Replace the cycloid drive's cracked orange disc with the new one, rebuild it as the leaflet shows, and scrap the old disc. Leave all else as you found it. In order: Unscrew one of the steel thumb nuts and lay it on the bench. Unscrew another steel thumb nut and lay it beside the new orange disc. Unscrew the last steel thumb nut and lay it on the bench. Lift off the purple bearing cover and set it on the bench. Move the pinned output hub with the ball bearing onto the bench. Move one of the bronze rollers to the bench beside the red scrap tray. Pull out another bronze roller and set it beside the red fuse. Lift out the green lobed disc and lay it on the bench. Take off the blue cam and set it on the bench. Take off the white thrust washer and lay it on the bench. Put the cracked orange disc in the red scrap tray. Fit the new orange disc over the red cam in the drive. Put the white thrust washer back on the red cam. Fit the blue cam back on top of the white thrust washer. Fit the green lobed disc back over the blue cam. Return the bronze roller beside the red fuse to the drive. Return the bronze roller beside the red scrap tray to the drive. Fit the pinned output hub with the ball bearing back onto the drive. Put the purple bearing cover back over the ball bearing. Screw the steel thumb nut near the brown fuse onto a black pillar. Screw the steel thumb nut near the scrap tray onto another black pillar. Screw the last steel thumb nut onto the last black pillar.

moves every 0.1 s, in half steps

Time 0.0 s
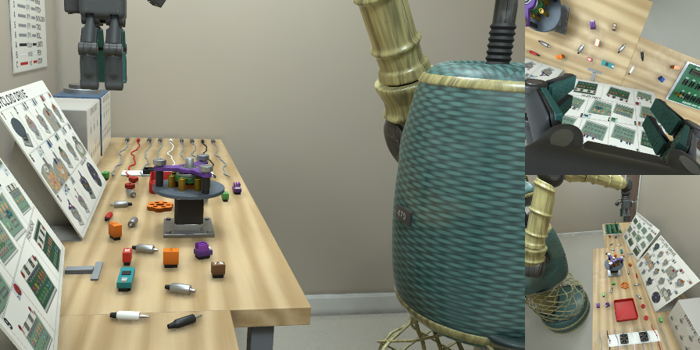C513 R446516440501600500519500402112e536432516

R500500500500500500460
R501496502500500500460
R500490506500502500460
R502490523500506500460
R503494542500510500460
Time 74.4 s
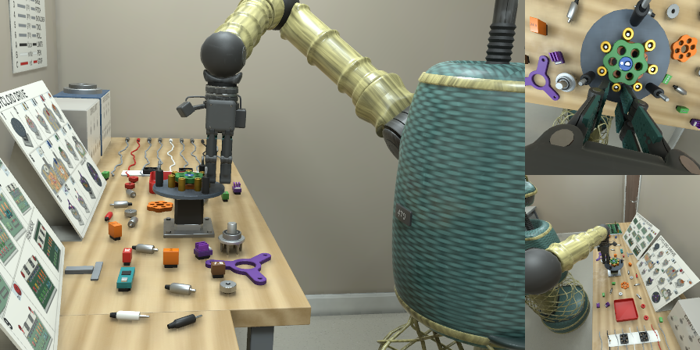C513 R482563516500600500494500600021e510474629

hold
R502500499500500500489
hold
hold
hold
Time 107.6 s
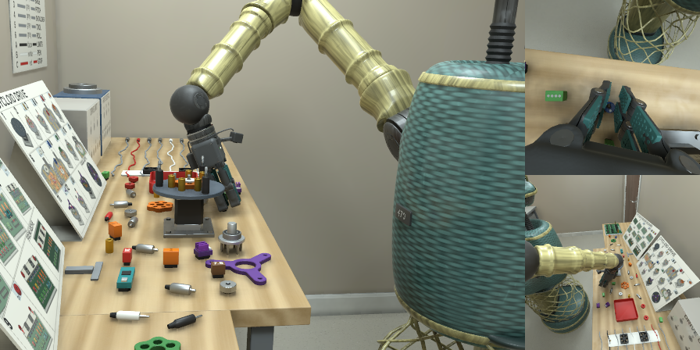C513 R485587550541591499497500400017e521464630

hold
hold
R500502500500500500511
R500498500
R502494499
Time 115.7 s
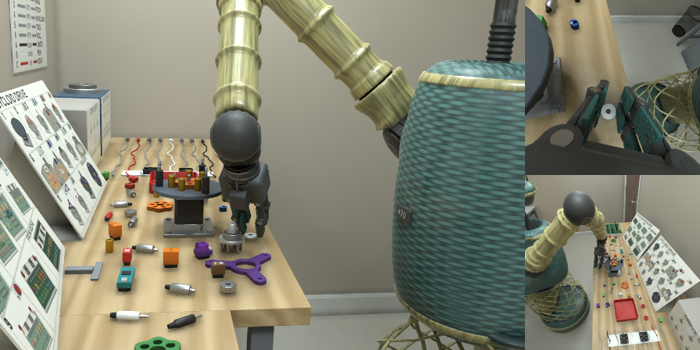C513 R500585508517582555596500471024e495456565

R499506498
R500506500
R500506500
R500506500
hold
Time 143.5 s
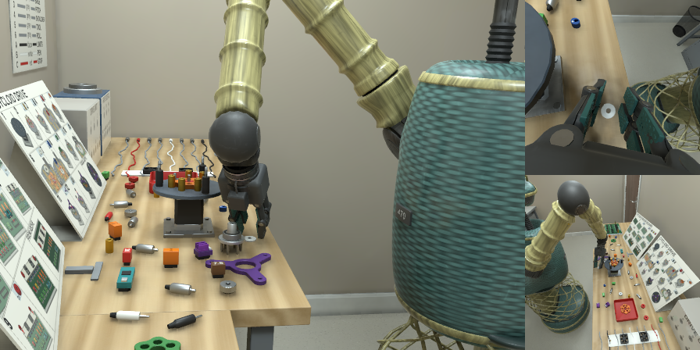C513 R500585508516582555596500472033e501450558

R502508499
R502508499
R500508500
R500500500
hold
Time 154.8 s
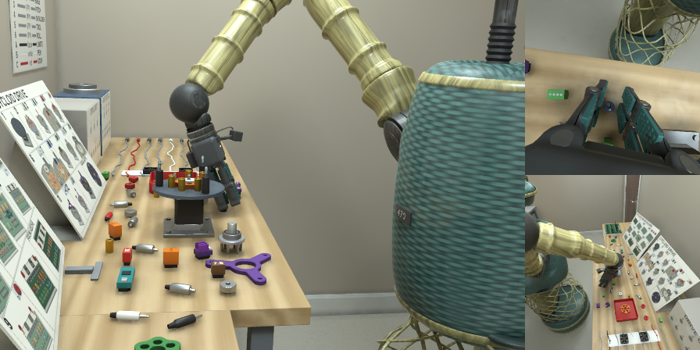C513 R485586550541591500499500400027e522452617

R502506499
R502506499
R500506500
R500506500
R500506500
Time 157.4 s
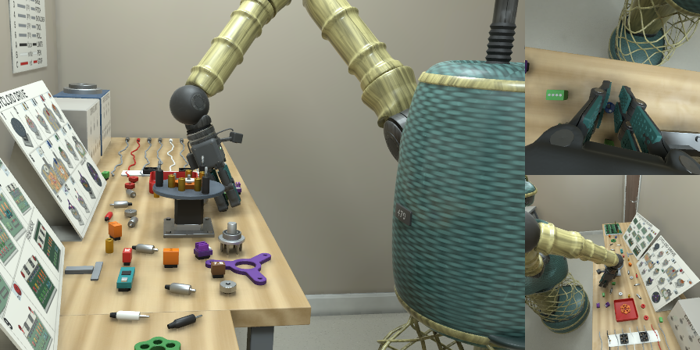C513 R485587550541591500499500400017e522452616

R501494497
R501484497
R502462499
R500438500e537482512
R499416498500496500500e548478514
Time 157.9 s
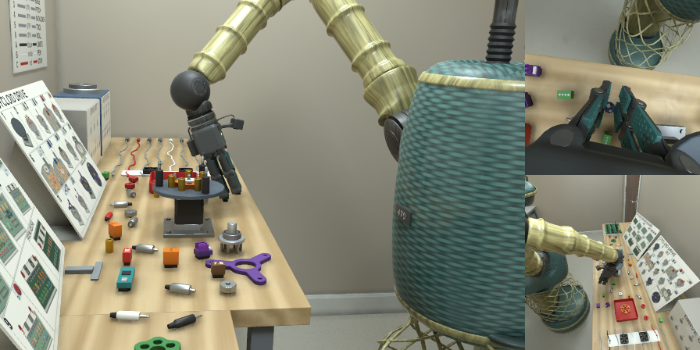C513 R485576550540592500499500400017e527450618

R497398493500492500500e550474507
R492392478502476499500e534472489
R481392460501456497500e507474467
R468404437501432497500e476480443
R458420417502412499500e452486424
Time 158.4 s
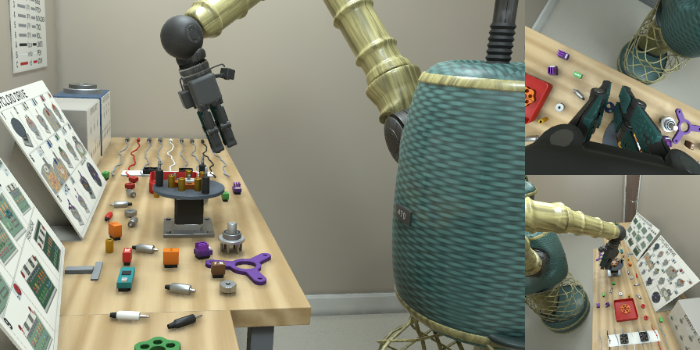C513 R480549540537592516540500408017e533443613

R454448406502400499500e437492412
R452472405502398499500e433500414
R456494418502408499500e443508427
R465510434500426500500e454512447
R478528457498452501500e464512467
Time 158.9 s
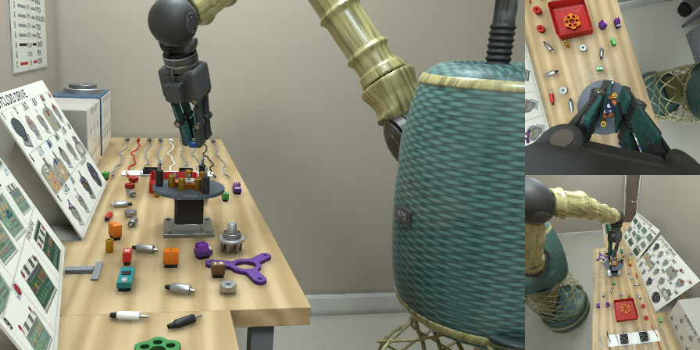C513 R469544521516591538592500460017e518443593

R489542476498474501500e469514480
R495550491e474516488
R497548499500496500500e478514491
R499534498e485510495
R501520497
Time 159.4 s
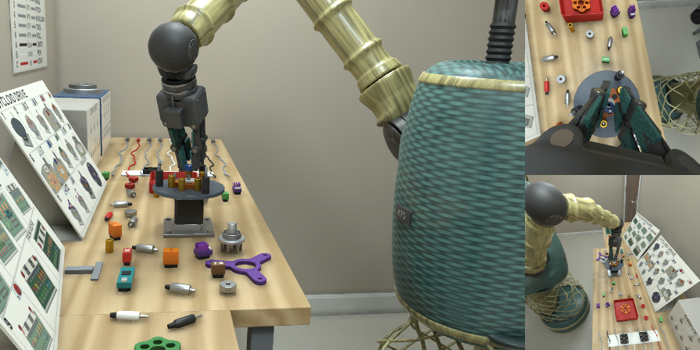C513 R468556518512591539596500472017e512446589

hold
hold
hold
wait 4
R500502500
R501504502500498500500
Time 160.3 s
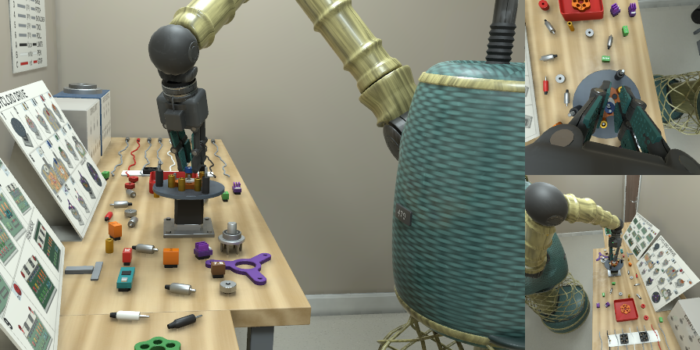C513 R468557518512591539596500472017e511446588

R501506502500496500500
R500506500
R500508500
R502508499
R502508499
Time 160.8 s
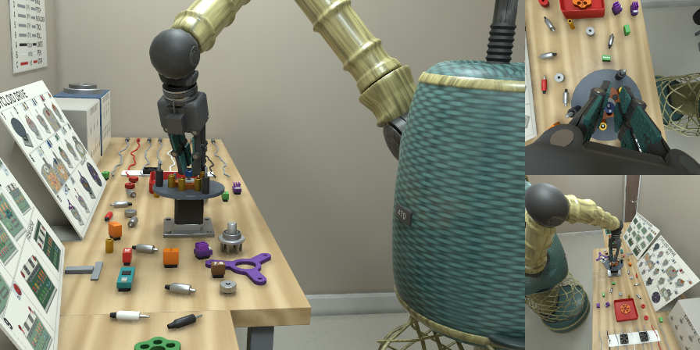C513 R468559518511591539596500474017e511447588

R500512500
R500510500
R500508500
R500506500
hold
hold
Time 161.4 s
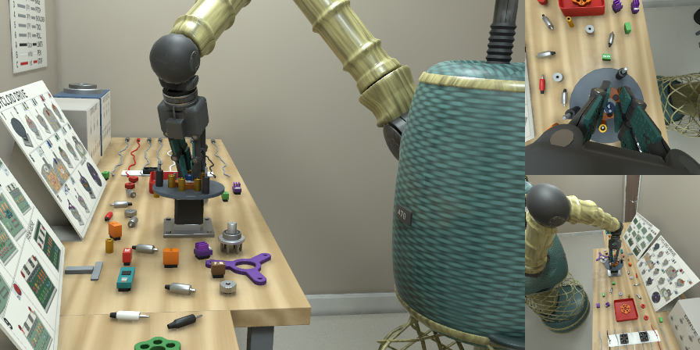C513 R468560518511591539596500473017e510447588

R500502500500500500511
R500500500
R500496500
R500490500
R500476500
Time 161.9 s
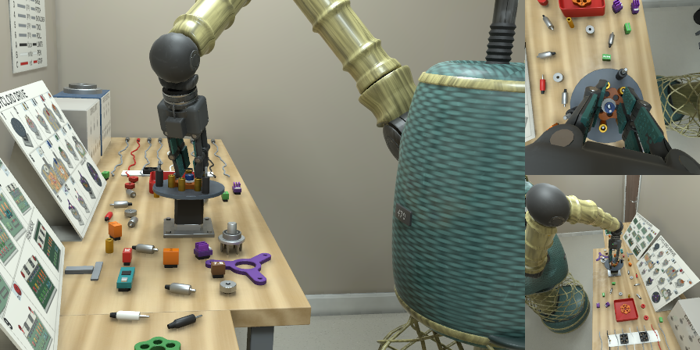C513 R468560518511591539596500473028e510447588

R500460500e515492511
R502452499e518490513
R502454499e518488508
R499468498
R499484498
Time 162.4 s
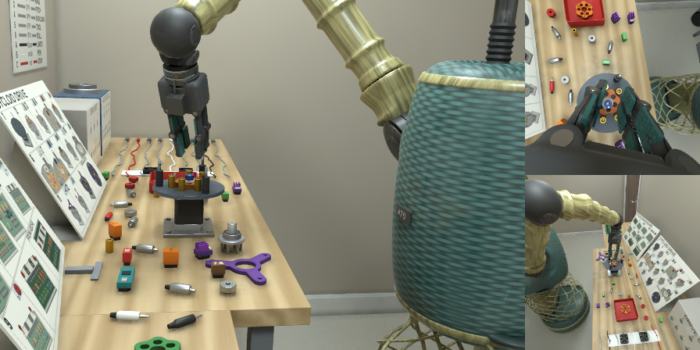C513 R468550518511591539596500473028e515444590

R500494500
hold
hold
hold
R500496496500500500540
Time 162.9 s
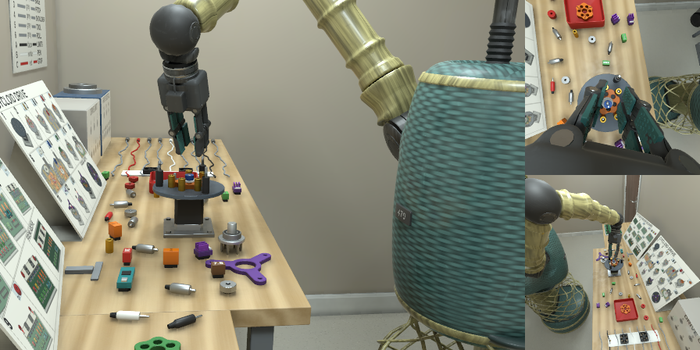C513 R468548518511591539596500473028e515444590

R501490487498500501540
R504490464496500501540
R504496443494500502529
R504500419493500503500e482500451
R506502402490500502500e476502443
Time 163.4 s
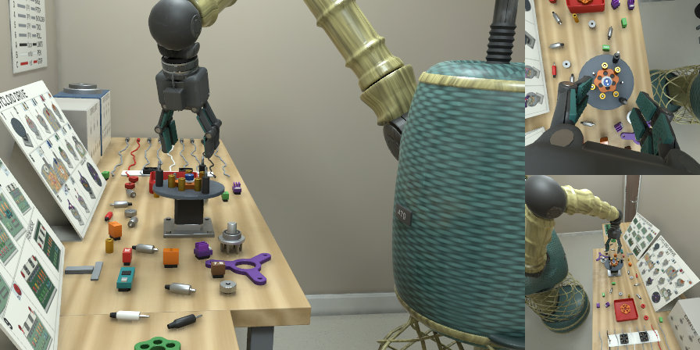C513 R469547503509593535596500473073e513443583

R506500391488502502500e477502432
R507500386488502502500e480502429
R507500386489500504500e482502430
R507500386486500503500e482504430
R507500386486500503500e485506431
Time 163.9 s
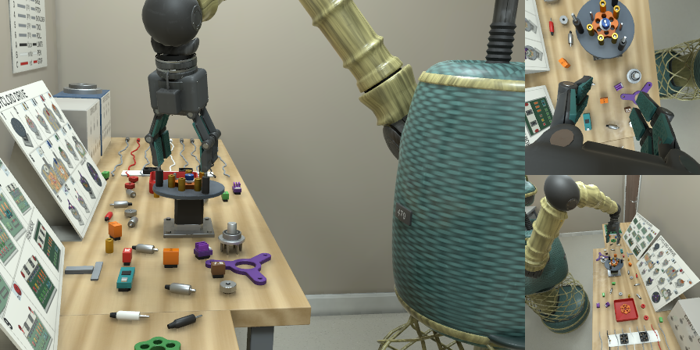C513 R470547473507597525596500472073e508443563

R507500386486500503500e487508430
R507502386487500505500e489510430
R507504386487500505500e490512427
R507516386486502503500e487518426
R506528385486500503500e486524422
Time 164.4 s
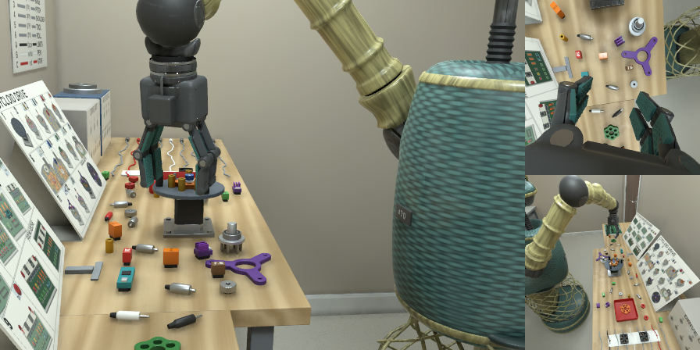C513 R472549442504599514596500472073e504447542

R505550387486500503500e482532417
R507570388487500505500e478540414
R507590388487500505500
R504598392486500503500
R503596405488500502500
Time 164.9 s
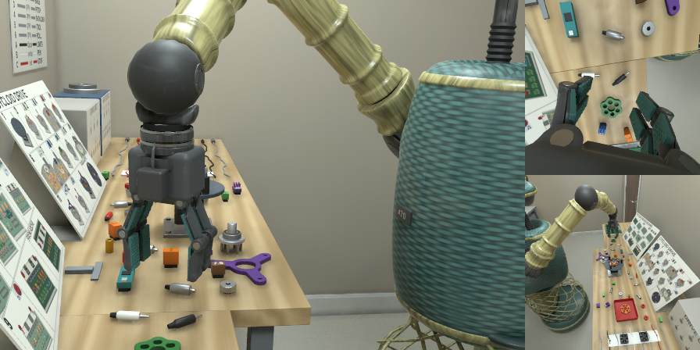C513 R473571412502600504596499472073e499459517

R505590421491502504500e484554429
R504570447493500503500
R500550470494500502500
R498528490
R499514498
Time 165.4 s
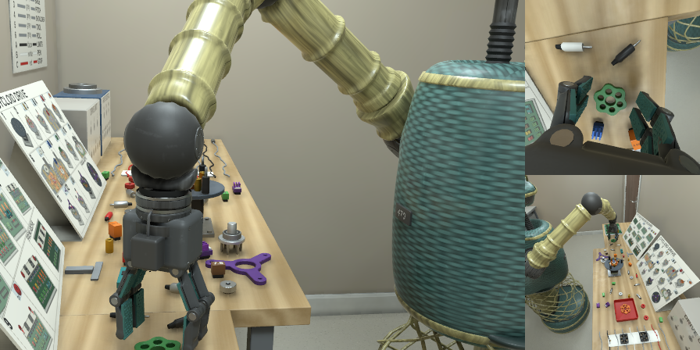C513 R474585402501600501596500471073e496469505

hold
hold
hold
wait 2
R500502500
hold
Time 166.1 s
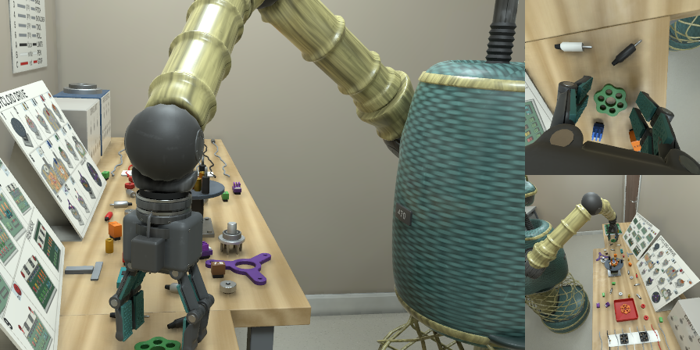C513 R473586402500600500596500471073e496469505

R502508499
R502512499
R500514500
R500514500
R500510500
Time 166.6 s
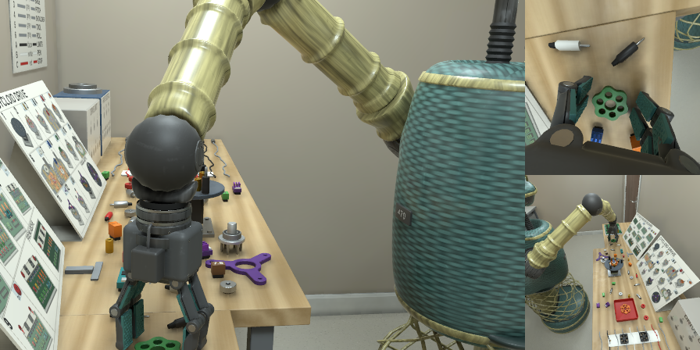C513 R474589402500600500596500471073e495470504

R500506500
hold
hold
hold
R502498499498500501482
hold
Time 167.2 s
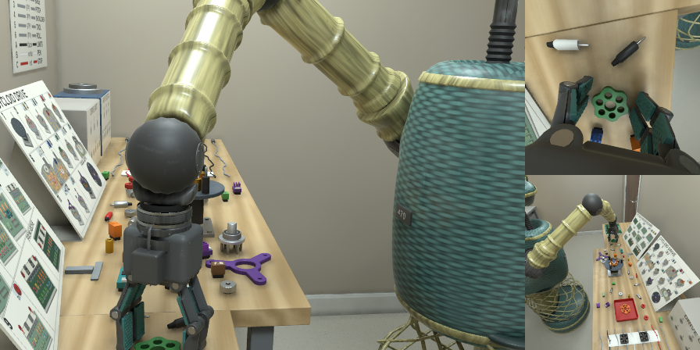C513 R474589402500600500596500471065e495470504

R500500500500500500500
hold
hold
R500500500500500500493
hold
R500500500500500500504
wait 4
R500496500
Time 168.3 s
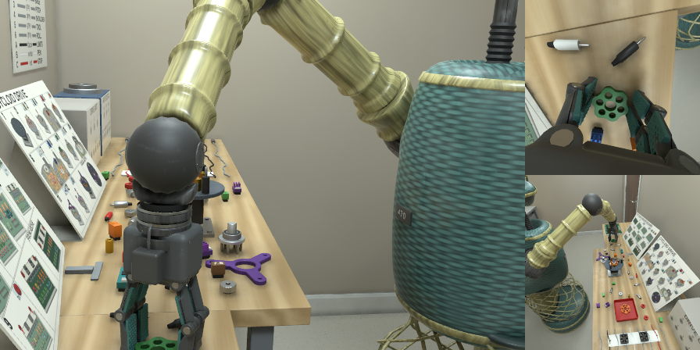C513 R473589402500600500596500471060e495470504

R501486502
R500464513
R500440528e507468540
R496416553e508452567
R497402576e514442589
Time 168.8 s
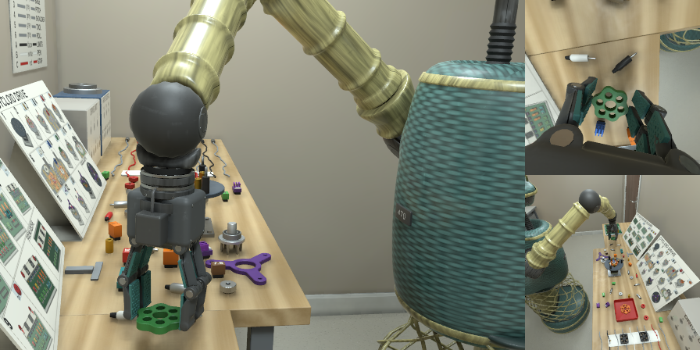C513 R473577408500600499596500471060e497463512

R495392596e519436606
R497394606e522440616
R496408608e522450616
R494428609e520462610
R492454610e516472605
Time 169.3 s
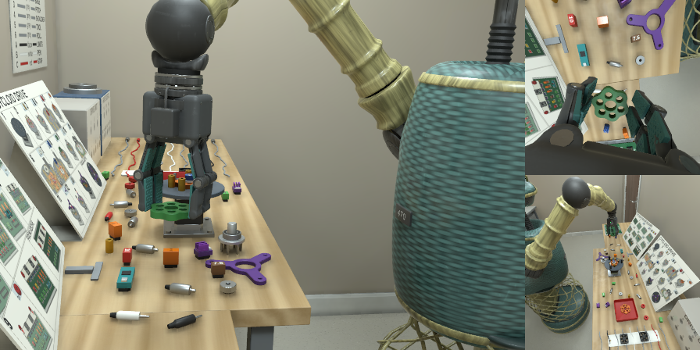C513 R472552436500600499596500472060e503448543

R493476612e513482602
R495492611e513490598
R494498609e515494597
R495500611e515498597
R493500612e518502600
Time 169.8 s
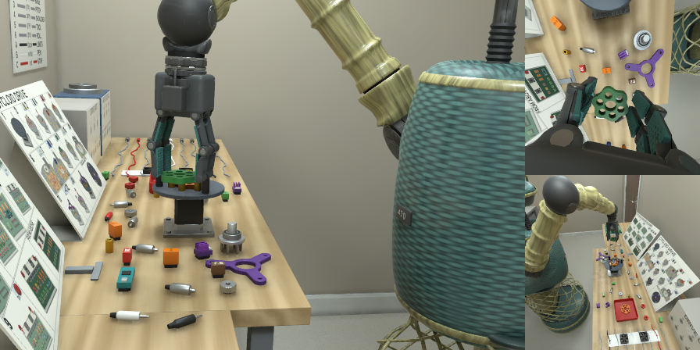C513 R471549465500600499596500472060e508445571

R493500612e520506599
R495500611e524510598
R495500611e528514598
R495502611e530518598
R494500609e531520595
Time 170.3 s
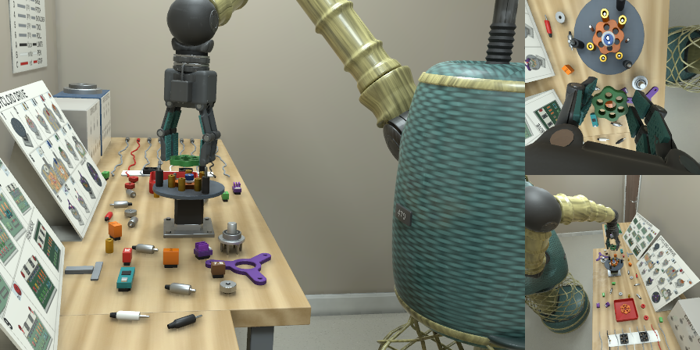C513 R469549495500600499596500472060e515448599

R494500605e532522591
R495500589e529522577
R496504570503500501500e524520557
R498514546
R498526524
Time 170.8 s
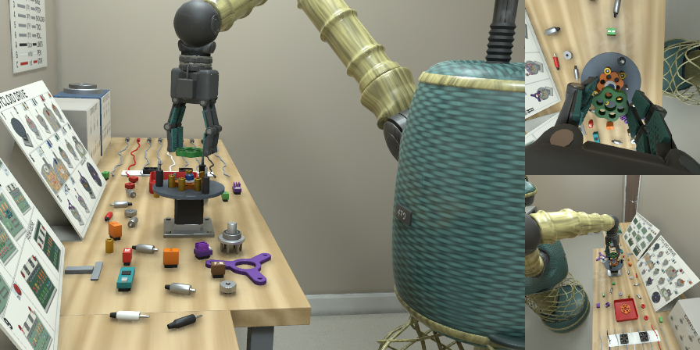C513 R468550516500600499596500472060e522454618

R497536510502500499500
R500540500
R501530497
R500518500
hold
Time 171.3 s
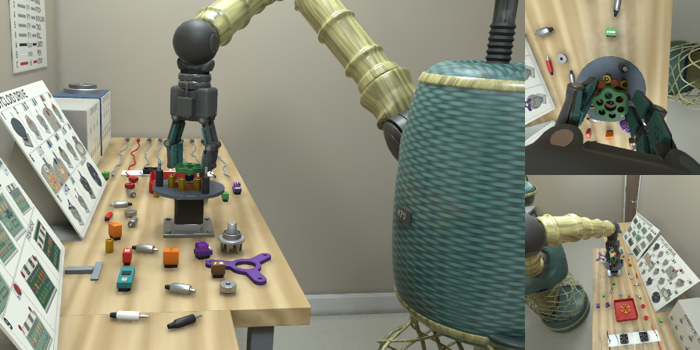C513 R468558518500600500596500472060e519455617

R500502500
hold
hold
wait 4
R500504500
R500506500500498500500
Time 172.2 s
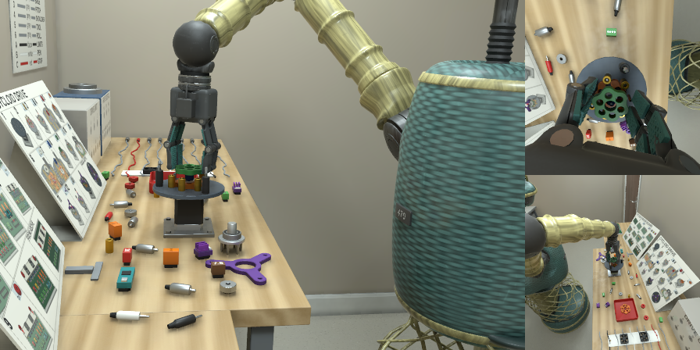C513 R468559518500600500596500472060e519455617

R500508500
R502508499
R502508499e494506500
R499508498e492506501
R500510500e494506500
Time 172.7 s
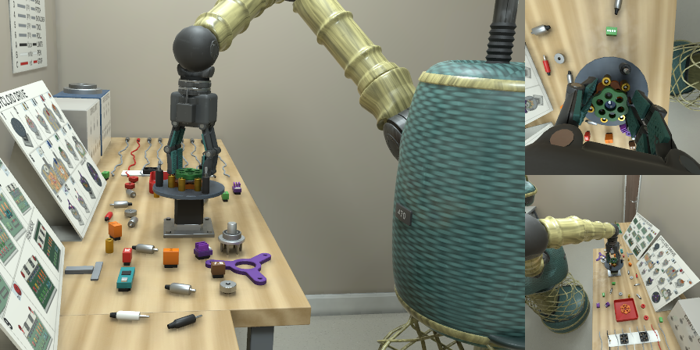C513 R468561518500600500596500473060e518456617

R500510500
R502510499
R502506499
hold
R500504500
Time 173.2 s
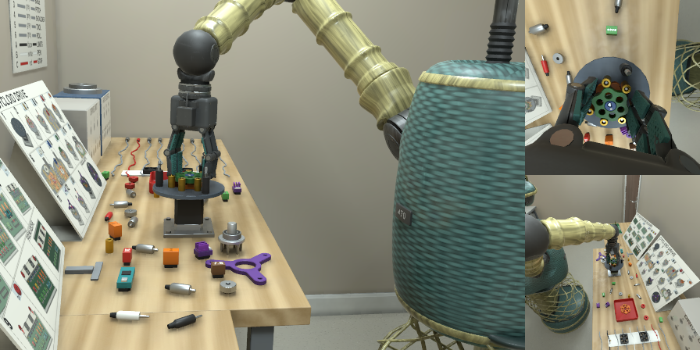C513 R468563518500600500596500473060e517457617

hold
hold
R499502498500500500523
R499500498
R501498497
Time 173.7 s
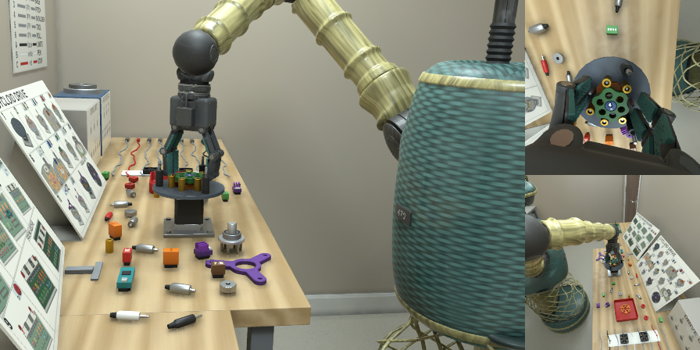C513 R468563518500600499596500473084e517457617

R501492497
R501476497
R500460500
R500452500
R502454499e515492505
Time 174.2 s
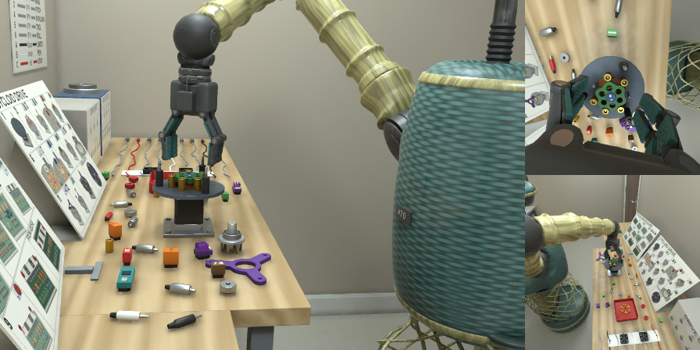C513 R468554518500600499596500473084e520455618

R500468500e510496505
R500484500e504498500
Re502500499
R499496498
hold
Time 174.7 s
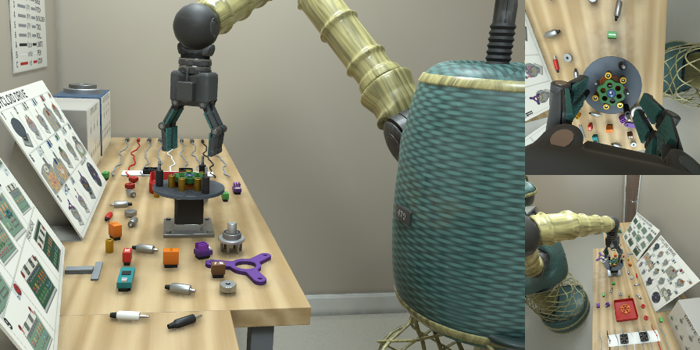C513 R468551518500600499596500473084e522454619

hold
R499494498500502500460
R495484493500506500460
R485468482500516500460
R474460469500530500460
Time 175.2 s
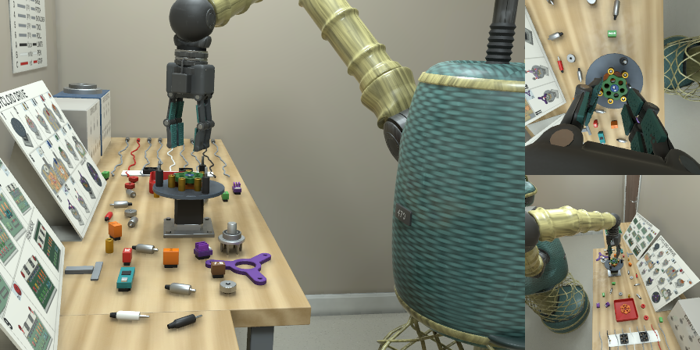C513 R466546515500600499593500464034e522452616

R457470454500546500476e488468434
R441492441500560500500e473468412
R431520430500570500500e463472390
R428540427500576500500e459480379
R427562425498578501500e454492372
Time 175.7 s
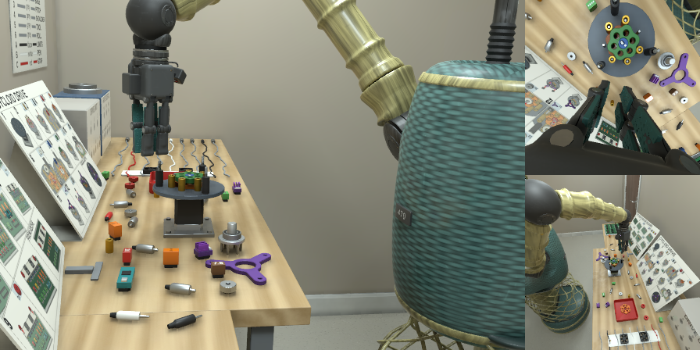C513 R448549498501600500556500417021e515444591

R425578426499576503500e450502372
R431590430499572503500e447516377
R438594438499564503500
R453590454499550503500
R469580469499534503500
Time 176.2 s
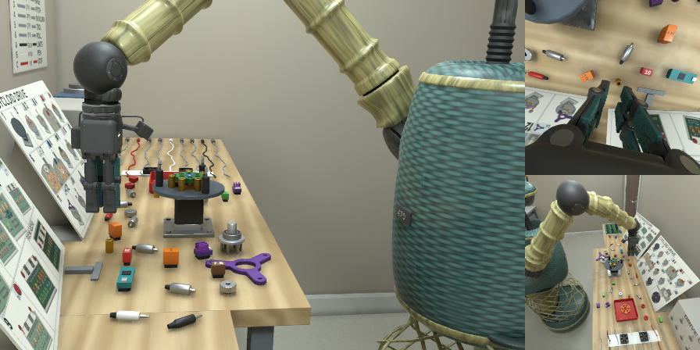C513 R433571483501600501504501400021e501449559

R484560485498518501500
R494542496498508501500
R500524500e489510500
R500512500
R500504500
